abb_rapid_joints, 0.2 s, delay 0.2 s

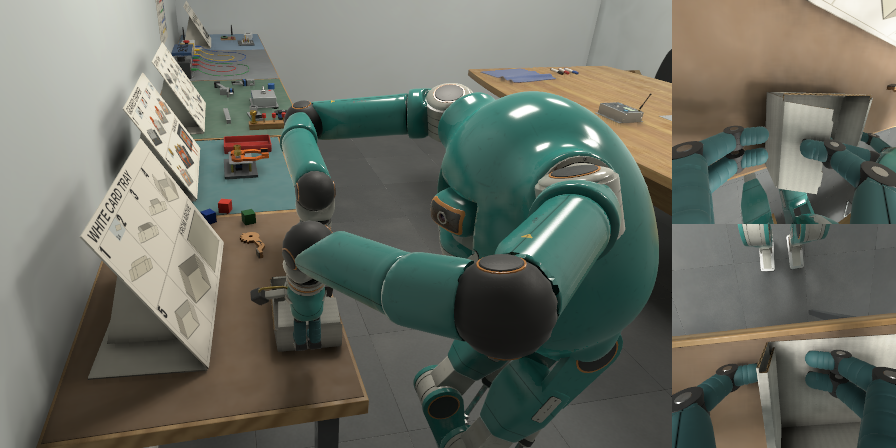R joints 97 45 -78 115 80 -82 4, 401 -42 1, 0 3 -100, 4 100 3, 41, tips 0 -30 130, 12 28 130, -12 28 130. L joints 100 72 -83 116 -77 53 -30, 447 103 57, -1 -43 -90, -1 -90 44, 30, tips 0 24 129, 12 -23 131, -12 -23 130. Torso joints 414. Base. Camera 540 810 629, -18 -86 -47, -98 20 2
T_ROB_R: MoveAbsJ [97.1,45.3,-78.2,114.9,79.8,-81.9,3.5], vmax, fine, tool0;
T_ROB_R: g_MoveTo 40.7;
T_ROB_R: Set_thumb [0.0,-29.6,129.5];
T_ROB_R: Set_index [11.5,28.1,130.4];
T_ROB_R: Set_middle [-11.5,28.2,130.4];
T_ROB_L: MoveAbsJ [100.2,71.9,-82.6,116.0,-77.3,53.5,-30.0], vmax, fine, tool0;
T_ROB_L: g_MoveTo 29.7;
T_ROB_L: Set_thumb [0.0,24.1,129.4];
T_ROB_L: Set_index [11.5,-22.6,130.7];
T_ROB_L: Set_middle [-11.5,-22.9,130.4];
Set_torso [413.5];
Set_base [0.0,0.0,0.0];

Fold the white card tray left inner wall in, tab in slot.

T_ROB_R: MoveAbsJ [96.8,44.2,-79.3,113.6,79.2,-82.2,3.5], vmax, fine, tool0;
T_ROB_R: g_MoveTo 48.8;
T_ROB_R: Set_thumb [0.0,-28.7,129.5];
T_ROB_R: Set_index [11.5,38.2,135.6];
T_ROB_R: Set_middle [-11.5,35.8,136.2];
T_ROB_L: MoveAbsJ [99.8,70.1,-83.0,115.5,-78.9,52.6,-28.6], vmax, fine, tool0;
T_ROB_L: g_MoveTo 30.4;
T_ROB_L: Set_thumb [0.0,24.4,129.6];
T_ROB_L: Set_index [11.5,-23.4,130.4];
T_ROB_L: Set_middle [-11.5,-23.2,130.5];
